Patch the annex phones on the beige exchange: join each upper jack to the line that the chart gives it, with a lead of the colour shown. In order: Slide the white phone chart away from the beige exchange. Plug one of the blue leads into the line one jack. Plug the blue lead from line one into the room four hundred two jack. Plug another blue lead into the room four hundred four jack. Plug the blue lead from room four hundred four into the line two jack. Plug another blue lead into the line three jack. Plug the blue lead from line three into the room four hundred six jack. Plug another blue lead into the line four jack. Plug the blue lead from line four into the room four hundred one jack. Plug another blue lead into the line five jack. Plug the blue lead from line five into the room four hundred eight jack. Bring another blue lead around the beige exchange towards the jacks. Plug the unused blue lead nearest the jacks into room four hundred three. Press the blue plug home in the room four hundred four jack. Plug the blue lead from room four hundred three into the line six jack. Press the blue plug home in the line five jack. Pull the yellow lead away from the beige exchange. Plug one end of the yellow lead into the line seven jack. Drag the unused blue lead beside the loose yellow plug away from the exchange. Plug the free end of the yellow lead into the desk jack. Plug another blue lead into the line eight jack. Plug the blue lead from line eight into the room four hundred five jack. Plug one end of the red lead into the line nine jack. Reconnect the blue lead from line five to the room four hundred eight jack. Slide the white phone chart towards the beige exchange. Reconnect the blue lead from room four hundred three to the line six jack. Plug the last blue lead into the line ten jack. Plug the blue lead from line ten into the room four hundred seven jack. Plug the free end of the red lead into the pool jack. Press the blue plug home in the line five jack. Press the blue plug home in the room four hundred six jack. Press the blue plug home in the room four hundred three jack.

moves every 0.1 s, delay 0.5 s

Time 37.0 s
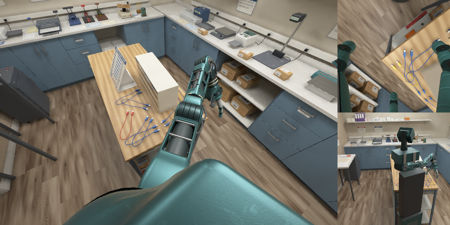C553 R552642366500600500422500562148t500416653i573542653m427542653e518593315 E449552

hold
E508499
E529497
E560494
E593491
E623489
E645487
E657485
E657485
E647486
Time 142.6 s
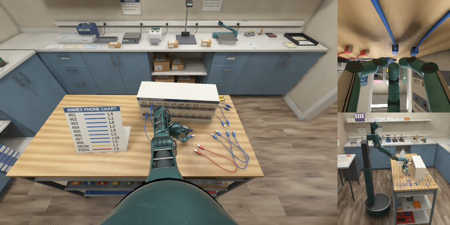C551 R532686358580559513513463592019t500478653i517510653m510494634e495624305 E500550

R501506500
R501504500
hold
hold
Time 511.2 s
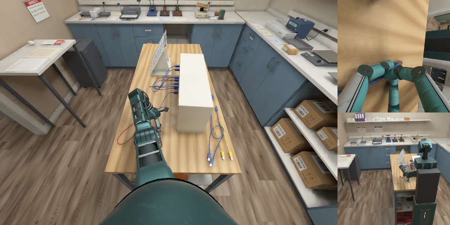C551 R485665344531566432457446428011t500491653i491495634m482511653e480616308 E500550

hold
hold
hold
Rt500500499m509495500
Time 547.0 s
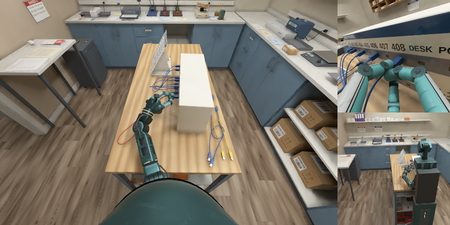C551 R505630383579505562540572443004t500490654i491495634m490505652e490645276 E500550

hold
hold
R498501501
R498501500
hold
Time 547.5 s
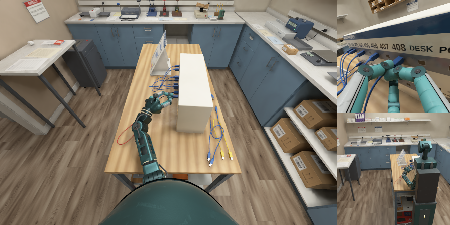C551 R504630383579505561539572443004t500491654i491495634m490505652e489644277 E500550

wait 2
R500501500
R502501500
R504501499
R505501498
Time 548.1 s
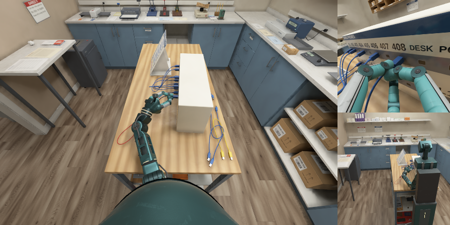C551 R504630383579505561539572443004t500491654i491495634m491505652e489644277 E500550

R506501498
hold
hold
R503500500
R502500500
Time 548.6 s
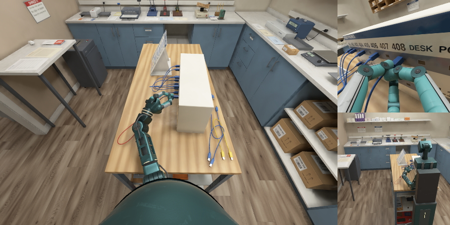C551 R505631383579505561540572443004t500491654i491495634m491505652e490644276 E500550

R501500501
R500500501
hold
hold
Rt500488500m491505499
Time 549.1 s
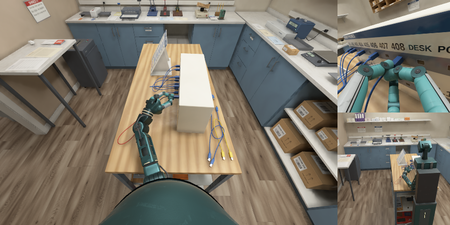C551 R505631383578505562540572443004t500491654i491495634m491505652e490645275 E500550

Rt500489498
R501500500t500489498
Rt500496499m489506500
Rt500502501m492505501
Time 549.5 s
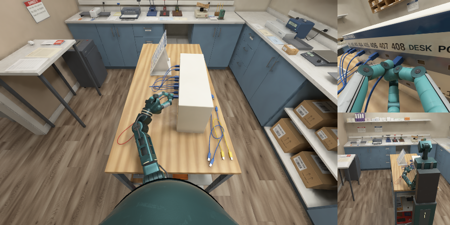C551 R504631383579505561539572443004t500491654i491495634m491505652e489644276 E500550

Rt500504501m495503501
Rt500504500m499501501
Rm500500501
Rt500501500
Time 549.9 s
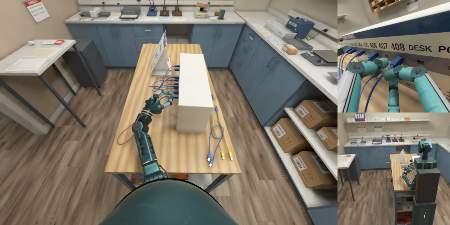C551 R505631383579505561539572443018t500479652i491495634m482510651e489644276 E500550

hold
hold
hold
R497500497
R493499494
